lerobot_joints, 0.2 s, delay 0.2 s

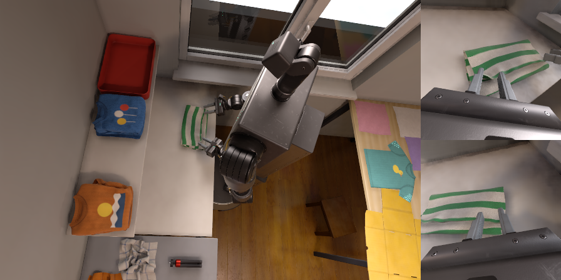R joints -29 11 -7 89 -17 1 -6, 316 -188 56, 76 41 -51, 49 -87 3, 32. L joints -20 3 -65 73 54 1 11, 242 16 55, 85 -18 -49, -22 -98 -3, 32. Torso joints 945. Base. Camera 172 513 1434, 2 -36 -93, -89 -42 14
{"right_j1.pos": -28.6, "right_j2.pos": 10.8, "right_j3.pos": -7.5, "right_j4.pos": 88.8, "right_j5.pos": -17.2, "right_j6.pos": 0.6, "right_j7.pos": -5.6, "right_grip.pos": 29, "left_j1.pos": -19.9, "left_j2.pos": 3.2, "left_j3.pos": -65.4, "left_j4.pos": 72.7, "left_j5.pos": 53.6, "left_j6.pos": 0.9, "left_j7.pos": 11.3, "left_grip.pos": 29, "t1.pos": 944.9, "forward.pos": 0.0, "left.pos": 0.0, "turn_left.pos": 0.0}

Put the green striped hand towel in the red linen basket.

{"right_j1.pos": -30.7, "right_j2.pos": 13.7, "right_j3.pos": -9.0, "right_j4.pos": 99.9, "right_j5.pos": -16.9, "right_j6.pos": -14.4, "right_j7.pos": -9.0, "right_grip.pos": 29, "left_j1.pos": -19.8, "left_j2.pos": 8.4, "left_j3.pos": -68.9, "left_j4.pos": 86.8, "left_j5.pos": 53.2, "left_j6.pos": -13.1, "left_j7.pos": -0.2, "left_grip.pos": 29, "t1.pos": 944.2, "forward.pos": 0.1, "left.pos": 0.0, "turn_left.pos": 0.0}
